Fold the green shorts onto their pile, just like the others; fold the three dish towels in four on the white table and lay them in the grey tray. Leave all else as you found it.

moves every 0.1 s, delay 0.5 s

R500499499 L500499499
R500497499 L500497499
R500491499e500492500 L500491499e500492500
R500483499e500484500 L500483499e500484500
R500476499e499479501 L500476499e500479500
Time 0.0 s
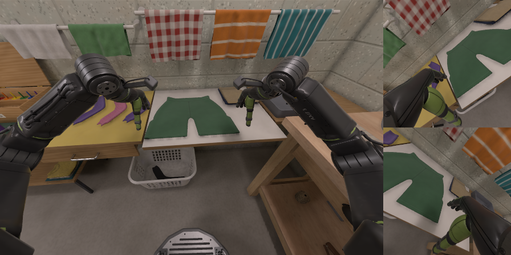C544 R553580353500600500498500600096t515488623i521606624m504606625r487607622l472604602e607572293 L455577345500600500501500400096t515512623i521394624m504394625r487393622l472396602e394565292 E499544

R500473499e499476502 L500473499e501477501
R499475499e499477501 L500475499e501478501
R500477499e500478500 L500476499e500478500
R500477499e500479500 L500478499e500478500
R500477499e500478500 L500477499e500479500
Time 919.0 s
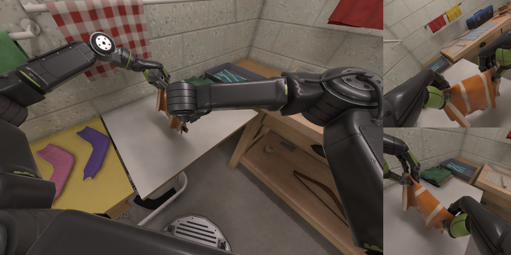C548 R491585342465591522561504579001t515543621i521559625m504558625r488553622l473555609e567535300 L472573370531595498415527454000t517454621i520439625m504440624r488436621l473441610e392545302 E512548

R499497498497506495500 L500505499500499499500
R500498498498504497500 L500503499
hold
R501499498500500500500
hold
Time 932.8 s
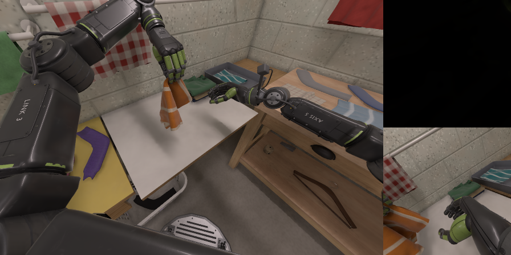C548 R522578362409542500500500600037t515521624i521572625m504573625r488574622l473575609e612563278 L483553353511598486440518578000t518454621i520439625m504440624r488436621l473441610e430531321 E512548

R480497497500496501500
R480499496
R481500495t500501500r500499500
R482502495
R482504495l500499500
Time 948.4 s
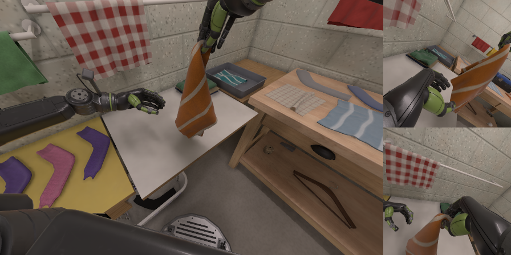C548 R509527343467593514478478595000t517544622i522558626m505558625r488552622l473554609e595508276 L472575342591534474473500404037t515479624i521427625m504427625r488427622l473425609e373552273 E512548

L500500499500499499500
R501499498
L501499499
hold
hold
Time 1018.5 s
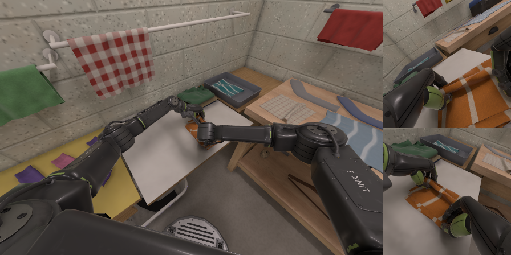C548 R514636351466593515570514570006t515536625i521557625m504557625r487558622l473560609e580568297 L514638387531595498417526451000t517458622i520442625m504444625r488448620l472446609e437589316 E512548

R511496487499502495500
R512493489499502495500t500498500i500502500m500502500r500502500l500502500
R512490493500503496500
R512486498500503497500t500495500i500505500m500505500r500505500l500505500
R514481505500503497500t500489500i500511500m500511500r501509500l500510500
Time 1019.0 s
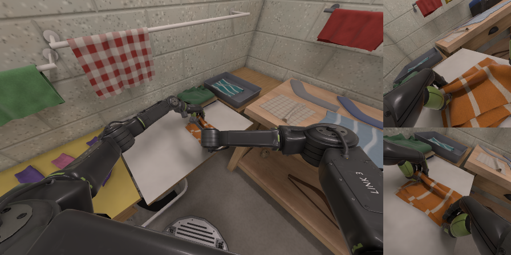C548 R520637343472595514572512568006t515536625i521557625m504557625r487558622l473560609e584568296 L514638387531595498417526451000t517458622i520442625m504444625r488448620l472446609e437589316 E512548

R516479509499503498500r500509500l500508500
R511486506i500506500l500506500
R504494501500500499500
hold
hold
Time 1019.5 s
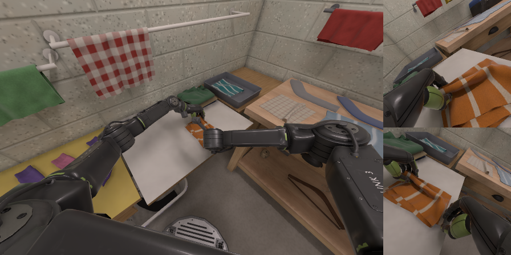C548 R526633340479597514576507565011t515534625i521560625m504560625r487560622l473563610e586564295 L514638387531595498417526451000t517458622i520442625m504444625r488448620l472446609e437589316 E512548

R504499505500501500500t500495500i500505500m500504500r500505500l500505500
R508499512i500506500m500505500r500506500l500506500
R511499516501501499500t501491500i500509500m500509500r500509500l500509500
R511500517501501499500t501495500i500504500m500504500r500504500l500504500
R511500517501502499500t500492500i500508500m500508500r500508500l500507500
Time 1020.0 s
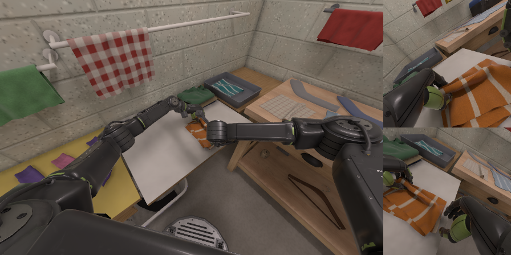C548 R530628343482597514577506563030t515524625i521569625m504570625r487569622l473572610e588560295 L514638387531595498417526451000t517458622i520442625m504444625r488448620l472446609e437589316 E512548

R511500518501502498500t500496500i500504500m500504500r500504500l500504499
R511500519t500494500i500506500m500506500r500506500l500505499
R511501519501501498500
R511505519501502498500
R509509518500502497500
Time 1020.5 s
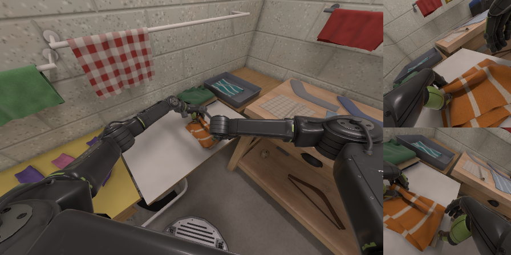C548 R535628350483597515578504562047t515516625i521578625m504578625r487578622l473580610e589560295 L514638387531595498417526451000t517458622i520442625m504444625r488448620l472446609e437589316 E512548

R507513513
R504515507501500499500
R503515502
R501514500
R500509499
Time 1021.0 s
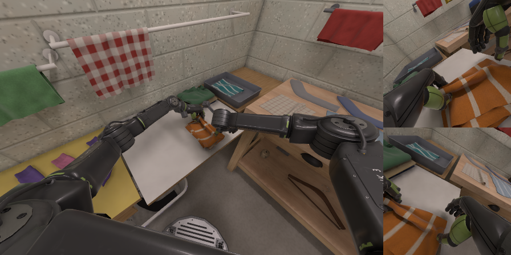C548 R541630361487598516581501559060t515510625i521584625m504584625r487585622l473586609e587560295 L514638387531595498417526451000t517458622i520442625m504444625r488448620l472446609e437589316 E512548

hold
hold
hold
hold
R500500498
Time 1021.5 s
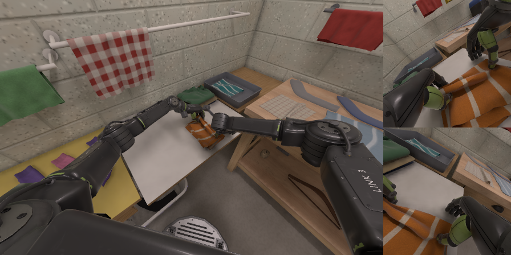C548 R542638364489598516581500559061t515509625i521584625m504584625r487585622l473586609e584565296 L514638387531595498417526451000t517458622i520442625m504444625r488448620l472446609e437589316 E512548

R500501498
R500502499
R500501499
R500502499
R501502499
R501502499
R501502499
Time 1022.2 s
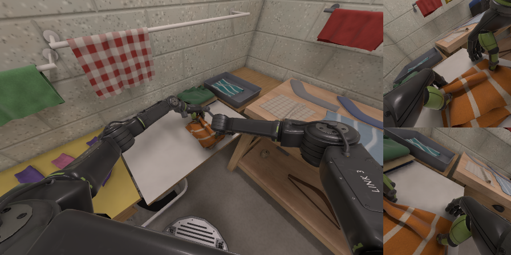C548 R542639364489598516581499559061t515509625i521584625m504584625r487585622l473586609e583566296 L514638387531595498417526451000t517458622i520442625m504444625r488448620l472446609e437589316 E512548

R500502498
R500503498
hold
Rt499501500
R500502499r501500499
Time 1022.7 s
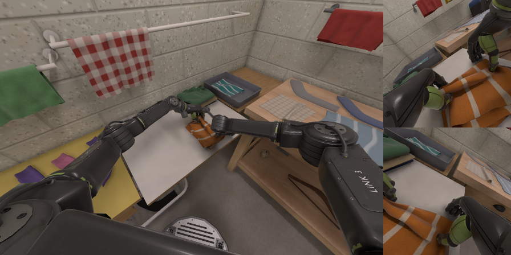C548 R542640364489598516581499559061t515508625i521584625m504584625r487585622l473586609e583566296 L514638387531595498417526451000t517458622i520442625m504444625r488448620l472446609e437589316 E512548

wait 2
Rt499502499
Rt500504500i500497500m500498500r500497501l500498500
R500502498t500506500r500494501l500494500
R499502497t501513500i500493500m500496500r499494500l500494500
R498502496t501520498i500490499m500493499r499495500l500496500 Ll500501500
R498502496t501519497i500490499m500492499r500496500l500497500
R498501497t500517496i500490498m500491499r500494500l500494500
R498502497t500508498i500493499m500493500r500492500l500493500
R497502496i500494500m500494500r500491500l500493500
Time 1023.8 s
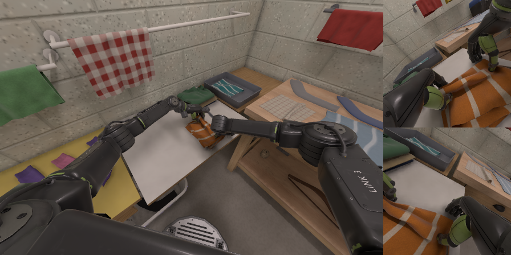C548 R542640365489598517581499559058t515510624i521582625m504584625r488582622l473584609e583567296 L514638387531595498417526451000t517458622i520442625m504444625r488448620l472446609e437589316 E512548

R497502496t500502500i500496500m500495500r500492500l500494500
R497502496t500504500i500495500m500495500r500493500l500495500
R497502496t500505500i500495500m500496500r500495500l500496500
R497502496t500508498i500493499m500495500r500495500l500496500
R497502496t500509497i499493498m500495499r500495500l500496500
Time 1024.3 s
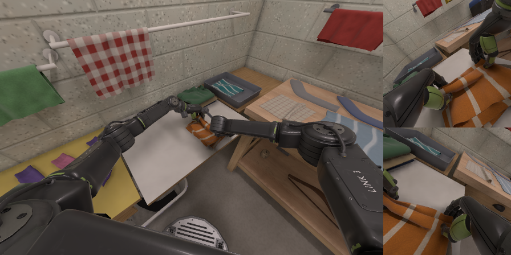C548 R541640364489598517581499559022t516534621i521568624m504573624r487575622l473575609e582567296 L514638387531595498417526451000t517458622i520442625m504444625r488448620l472447609e437589316 E512548

R497502496t500507498i499493498m500495499r500495500l500496500
R498502496t500506499r500496500l500497500
R498502496t501508498i500493499m500496500r500497500l500497500
R497503496t501509497r500497500
R497502496500500500500t501509496i500491498m500495499r500497500l500498500
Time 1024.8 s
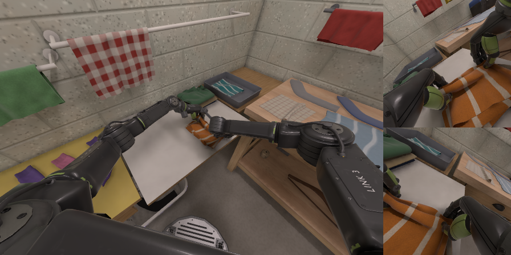C548 R540640363489598517581499559011t516538621i521562624m504566624r488566622l473567609e582567296 L514638387531595498417526451000t517458622i520442625m504444625r488448620l472447609e437589316 E512548

R497502496t501510496m501494498r500497500l500497500
R497502496i499491497r500497500
R497503496t501509497i499490497m500495499
R497502496t501510497l500499500
R497502496t501510496m500495499r500499500l500499500
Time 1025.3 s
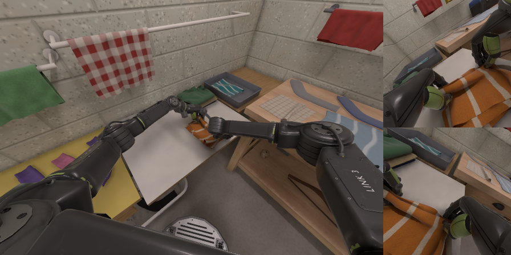C548 R539640362489598517581499559004t516542621i521560624m504562624r488560621l473562609e582567297 L514638387531595498417526451000t517458622i520442625m504444625r488448620l472447609e437589316 E512548

Rt501511496i500489497r500498500l500498500
R499503497i500488496m501494498
Rr500498500
Rt501512495i499488496m500494498l500499500
R499502498
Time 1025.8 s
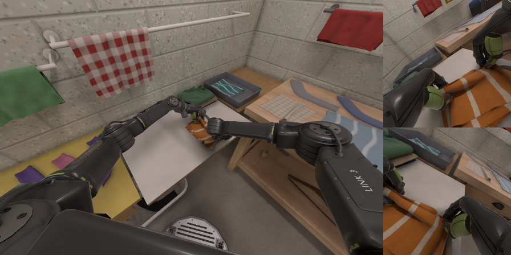C548 R538640361490598517581498559001t516544621i520559625m504560624r488557621l473559609e581567297 L514638387531595498417526451000t517458622i520442625m504444625r488448620l472447609e437589316 E512548

Rr500499500
Ri499487495m500494498l500499500
Rr500499500
Rt501513495
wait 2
R500500497m501494498r500499500l500499500 L500497499
R500497497 L500495499
R500495497m501493498 L500494499500501501500
